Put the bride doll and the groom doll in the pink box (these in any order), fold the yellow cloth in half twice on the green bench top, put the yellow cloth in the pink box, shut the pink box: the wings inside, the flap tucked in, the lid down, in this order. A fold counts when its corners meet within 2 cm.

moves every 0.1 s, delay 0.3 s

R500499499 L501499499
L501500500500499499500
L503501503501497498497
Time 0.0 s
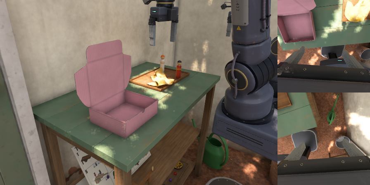C524 R636547553500600500573500569110e671471485 L521540445500600500573500569110e556469376

L505504507502493495500
L508507511502490492500
L509509513502488490500
L510509515503486489496
L511509516503485489500
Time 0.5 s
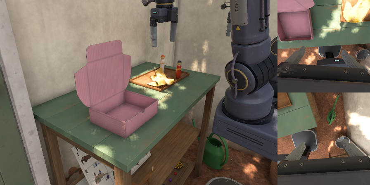C524 R636547553500600500573500569110e671471485 L523541447505600502568495573107e555469377

L511508516503486489500
L511508516503486489500
L510508516503486489495
L510509516503486489500
L510508516503486489500
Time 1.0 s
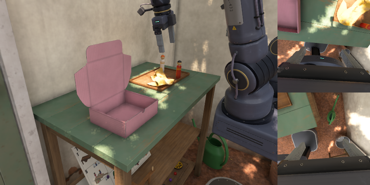C524 R636547553500600500573500569110e671471485 L528546456523597509545481587103e551470384

L510508516503486489500
L510508517503486489496
L510508517503486489500
L510507517503486489500
L509507516503486489500
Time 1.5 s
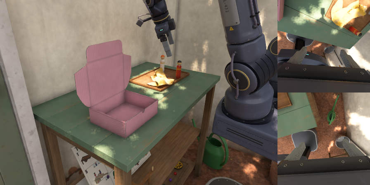C524 R636547553500600500573500569110e671471485 L534551466539589523514470594094e547471389

L509507516503486489496
L509507517504486489500
L509507517504486489500
L509508516503486489500
L508507517503485489495
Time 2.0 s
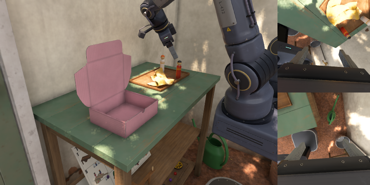C524 R636547553500600500573500569110e671471485 L538555474548580536487466593090e545472392

L508507517503485489500
L508507517503486489500
L509508517503486489500
L508507518503486489496
L508507518503485489500
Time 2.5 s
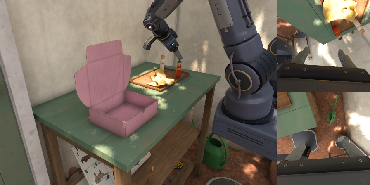C524 R636547553500600500573500569110e671471485 L542559484551568553457467584085e541474394

L507507517503486489500
L507507516503486489500
L506507516503486489495
L506507516503486489500
L506507516503486489500
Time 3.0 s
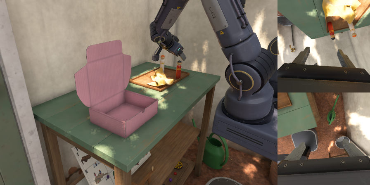C524 R636547553500600500573500569110e671471485 L546563494548555569432474568081e537477398

L507507516503485489500
L506507516503485489496
L506507516503486489500
L505507515503487490500
L504506512503489492500
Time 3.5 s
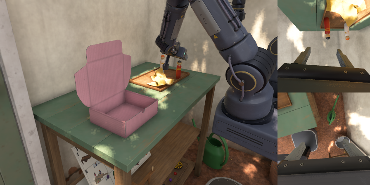C524 R636547553500600500573501569110e671471485 L549567503538543582413487547072e530482402

L503503508502492494500
L501502504501495496500
hold
hold
hold
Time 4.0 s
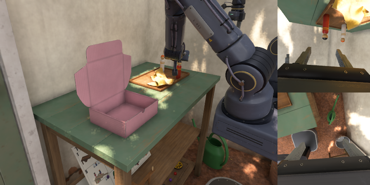C524 R636547553500600500573500569110e671471485 L551570509528534590404499530072e526488409

hold
hold
L501498498
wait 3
L501503502500500500503
L502508506500500500497
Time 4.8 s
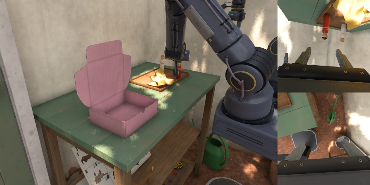C524 R636547553500600500573501569110e671471485 L551570509527534590404500529072e526488409

L503516512
L504522517500500500492
L505527520
L506528522
L506526523
L507522523500499500495
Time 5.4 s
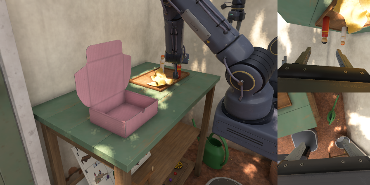C524 R636547553500600500573500569110e671471485 L552576514527534590404500529067e524493417

L508518524
L508516525
L506511520
L504506512
L502502505
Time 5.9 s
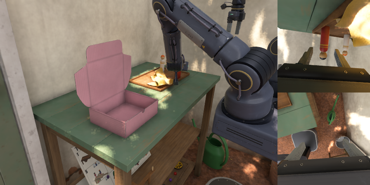C524 R636547553500600500573500569110e671471485 L556589527527534590404500528062e524504432

L500500501500500501503
hold
hold
hold
L501499499500500500503
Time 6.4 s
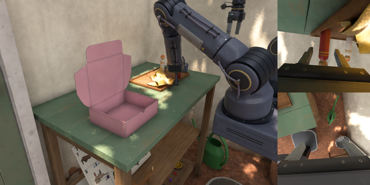C524 R636547553500600500573501569110e671471485 L558592533527534590404500528062e525508438

L501499499500500500495
hold
hold
L500499498501500500494
hold
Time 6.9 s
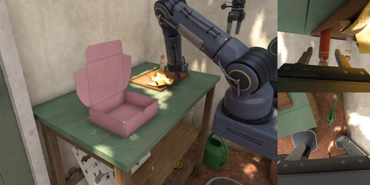C524 R636547553500600500573501569110e671471485 L558592533526535590404500528065e526508438

L500500499500500500494
hold
L500499499500500500494
hold
L500499499500500500494
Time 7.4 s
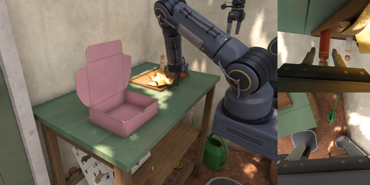C524 R636547553500600500573501569110e671471485 L558592533526534590404499528048e525508438

L500499499
L500499499500500500494
hold
L500499498500500500494
hold
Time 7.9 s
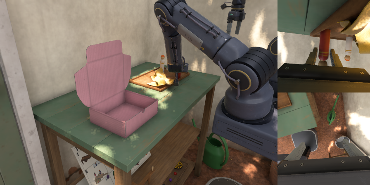C524 R636547553500600500573501569110e671471485 L558592533527534590404500528036e525508438

L500499499501500500494
hold
hold
hold
L500492499
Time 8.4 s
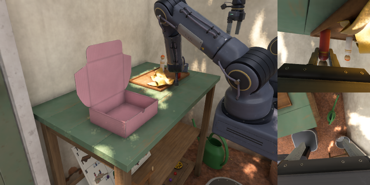C524 R636547553500600500573501569110e671471485 L558592533527534590404500528027e525508438

L500484498
L500472497
L500465495499502501500
L498467489498504504500
L494475481497507508500
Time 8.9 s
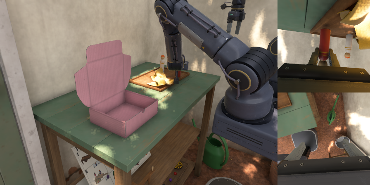C524 R636547553500600500573501569110e671471485 L557588533526534590404500528027e526506437

L491485474497509511500
L490491470496511512500
L490494469495512513500
L489494469495512514500
L489494469495512514500
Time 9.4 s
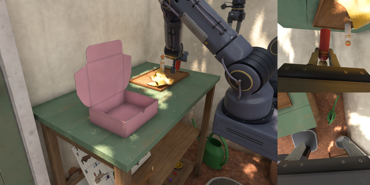C524 R636547553500600500573501569110e671471485 L555576525531541586408489538027e526495423

L490495468495512513500
L489495468495512513500
L489494468495512514500
L489494468495512514500
L489494468495512514500
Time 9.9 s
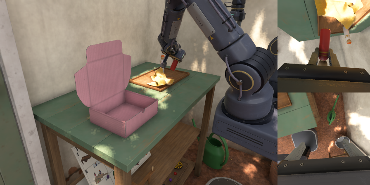C524 R636547553500600500573501569110e671471485 L549573509536556574423473558027e529485411

L488495468495512513500
L487496467495513514500
L484498466495512514500
L480499464495512514500
L478502462495512513500
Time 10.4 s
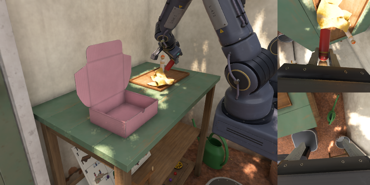C524 R636547553500600500573501569110e671471485 L543571493535571562445462574027e539476403

L476503462495512513500
L475503462495512513500
L474503461495512514500
L474503462495512514500
L474503463495511514500
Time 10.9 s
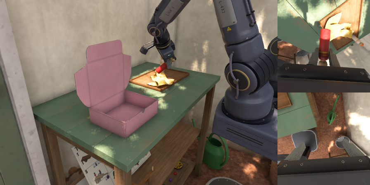C524 R636547553500600500573501569110e671471485 L531571474527583549471459587027e545473394

L474503462494512514500
L474503462495512514500
L474502463495511513500
L474502463495511513500
L474502462495512514500
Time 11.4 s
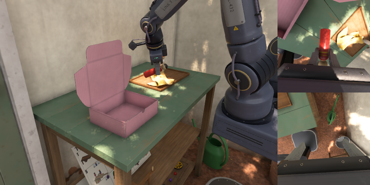C524 R636547553500600500573501569110e671471485 L518573455515592536501463593027e548471386

L474502463495512514500
L474502463495511514500
L474502463495511514500
L474502463495511513500
L473503464495511513500
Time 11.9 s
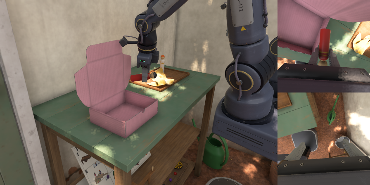C524 R636547553500600500573500569110e671471485 L504574436498596527528475593027e551470380

L471510467496510512500
L470517469496509511500
L470522473497508510500
L471523477497507509500
L478519483498504506500
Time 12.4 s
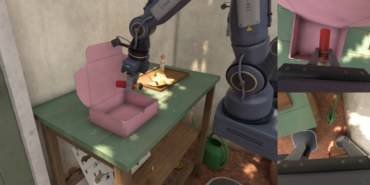C524 R636547553500600500573501569110e671471486 L489578418481596521549490586027e552470376

L486512489499503504500
L494505494
hold
hold
hold
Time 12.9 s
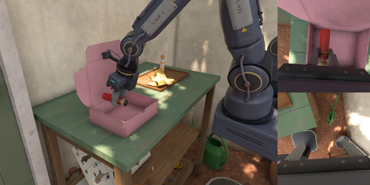C524 R636547553500600500573500569110e671471485 L477587409472594520558500582027e543474380

hold
hold
L501500500
hold
hold
L501499500
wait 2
L501503499
L500508499
L499515499
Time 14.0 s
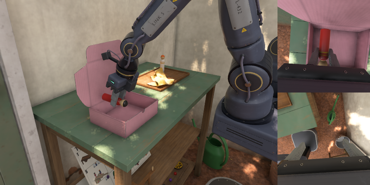C524 R636547553500600500573500569110e671471485 L477588409472594520558500581027e543474380

L498521498
L499525498
L499526499
L499526499
L499524499
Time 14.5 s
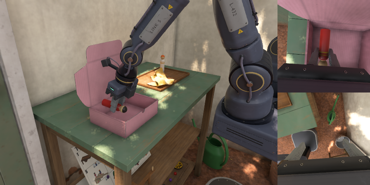C524 R636547553500600500573500569110e671471485 L476596409472594520558500582027e536477381

L500518499
L501511500
L501505499
hold
hold
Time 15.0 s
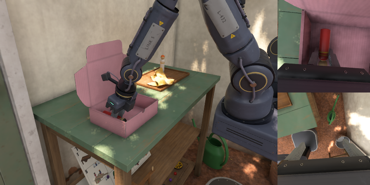C524 R636547553500600500573500569110e671471485 L476607409472594520558500581027e528483382

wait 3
L501499500500500500514
L501499500500500500503
L501500500500500500517
hold
hold
L500499499
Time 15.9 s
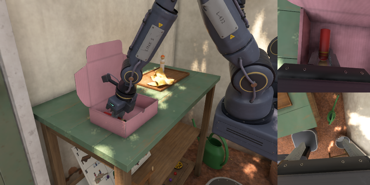C524 R636547553500600500573500569110e671471485 L476608409472594520558500581028e527484382

hold
hold
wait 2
L501493499
L502484499500500500505
L503471499
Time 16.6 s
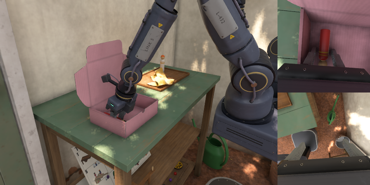C524 R636547553500600500573500569110e671471485 L476608409472594520558500582044e527484382

L505460500
L510457502500499499500
L517459505501497498507
L526464511502496497500
L533469516503495496506
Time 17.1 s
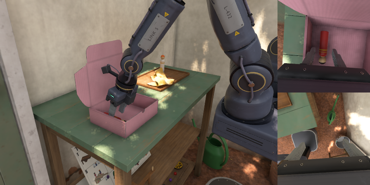C524 R636547553500600500573500569110e671471485 L477597409472594520558500581049e536478381

L534474520504493495500
L533477523505492493503
L531483527506490491500
L529487532506488490504
L528491536507487489500
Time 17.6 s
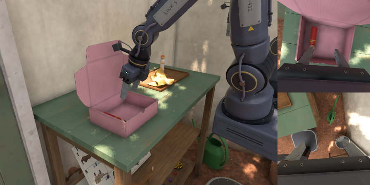C524 R636547553500600500573500569110e671471486 L490579415476595522551493586062e554470375

L527492536508487489504
L528491536508487489500
L527491536508487489503
L526491536508487489500
L524491536508487489500
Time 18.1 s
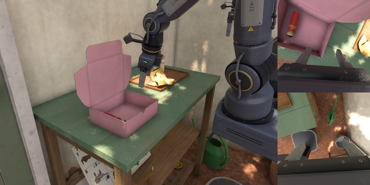C524 R636547553500600500573500569110e671471486 L505573432487595529529476593073e557469372

L520492535508487489500
L515494534508487489500
L511495534508487489500
L507495534507487490504
L505495533507487490500
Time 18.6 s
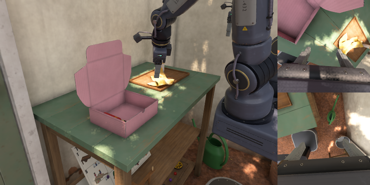C524 R636547553500600500573500569110e671471486 L517569451497592539501461592076e556469376

L506494533508487490500
L506495533508487489500
L505495533508488489497
L504495532508488490500
L504496530507488491500
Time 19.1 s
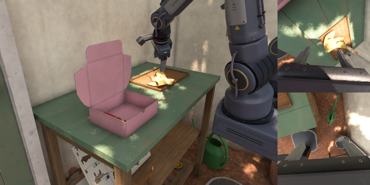C524 R636547553500600500573500569110e671471485 L522566471504585552469452582080e550470386

L504497523506491493500
L502497514504494496500
L501498506502497498500
hold
hold
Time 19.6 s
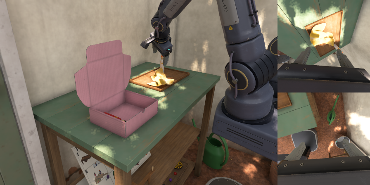C524 R636547553500600500573500569110e671471485 L524565485506579562447450569077e547471392

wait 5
L500499498
hold
hold
hold
L501500503501498498500
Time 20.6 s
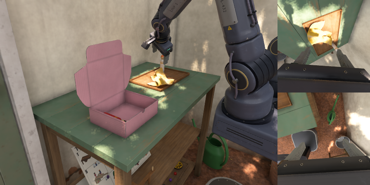C524 R636547553500600500573500569110e671471485 L524564487506577563445450567077e547471393

L503501508502496497503
L506502516504493494500
L509503523506490492500
L509504528507488490500
L509504528507487490494
L509504529508486490500
